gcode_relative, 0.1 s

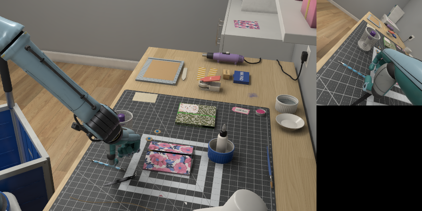R 380 432 36, 0 0 -100, -58 82 0, 9, tips 21 37 128, 21 75 129, 8 52 89, -12 48 79, -26 46 71. Camera 1239 8 814, -72 47 -51, 54 84 3

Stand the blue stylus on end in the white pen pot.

G91 G1 X0.0 Y0.1 Z-6.4 A0.0 B0.0 C0.0 S8.9
